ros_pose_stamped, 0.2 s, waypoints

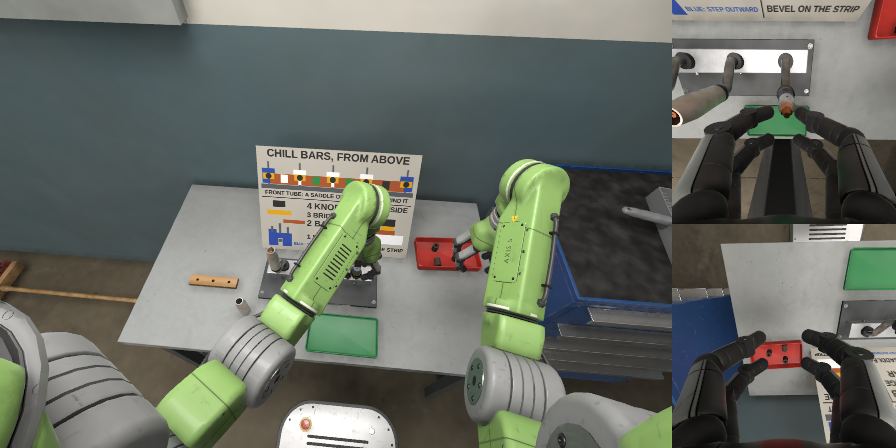R 463 -281 1041, 0 0 -100, -1 100 0, 39, tips 18 -27 146, 18 28 146, -18 28 147, -18 -27 146. L 454 -15 978, 0 0 -100, -2 -100 0, 22, tips 18 19 147, 18 -19 147, -18 -19 146, -18 19 146. Base. Head 5 55. Camera 105 5 1666, 57 5 -82, 9 -100 0
right_pose: {position: {x: 0.4635, y: -0.2813, z: 1.0407}, orientation: {x: 0.003, y: -1.000, z: -0.001, w: 0.001}}
right_gripper: {position: 0.0390}
right_thumb: {thumb_x: 0.0181, thumb_y: -0.0272, thumb_z: 0.1462}
right_index: {index_x: 0.0184, index_y: 0.0279, index_z: 0.1464}
right_middle: {middle_x: -0.0184, middle_y: 0.0279, middle_z: 0.1466}
right_ring: {ring_x: -0.0184, ring_y: -0.0275, ring_z: 0.1464}
left_pose: {position: {x: 0.4538, y: -0.0149, z: 0.9776}, orientation: {x: -1.000, y: 0.011, z: 0.001, w: 0.001}}
left_gripper: {position: 0.0220}
left_thumb: {thumb_x: 0.0181, thumb_y: 0.0189, thumb_z: 0.1466}
left_index: {index_x: 0.0184, index_y: -0.0191, index_z: 0.1467}
left_middle: {middle_x: -0.0184, middle_y: -0.0188, middle_z: 0.1462}
left_ring: {ring_x: -0.0184, ring_y: 0.0191, ring_z: 0.1462}
base: {forward: 0.0000, left: 0.0000, turn_left: 0.000}
head: {pan: 0.086, tilt: 0.959}

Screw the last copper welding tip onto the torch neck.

right_pose: {position: {x: 0.4635, y: -0.2813, z: 1.0408}, orientation: {x: 0.003, y: -1.000, z: 0.000, w: 0.001}}
right_gripper: {position: 0.0392}
right_thumb: {thumb_x: 0.0181, thumb_y: -0.0264, thumb_z: 0.1461}
right_index: {index_x: 0.0184, index_y: 0.0276, index_z: 0.1464}
right_middle: {middle_x: -0.0184, middle_y: 0.0281, middle_z: 0.1466}
right_ring: {ring_x: -0.0184, ring_y: -0.0277, ring_z: 0.1464}
left_pose: {position: {x: 0.4537, y: -0.0163, z: 0.9778}, orientation: {x: -1.000, y: -0.009, z: 0.002, w: 0.002}}
left_gripper: {position: 0.0219}
left_thumb: {thumb_x: 0.0181, thumb_y: 0.0191, thumb_z: 0.1463}
left_index: {index_x: 0.0184, index_y: -0.0187, index_z: 0.1462}
left_middle: {middle_x: -0.0184, middle_y: -0.0191, middle_z: 0.1463}
left_ring: {ring_x: -0.0184, ring_y: 0.0194, ring_z: 0.1463}
base: {forward: -0.0002, left: 0.0001, turn_left: 0.000}
head: {pan: 0.087, tilt: 0.959}
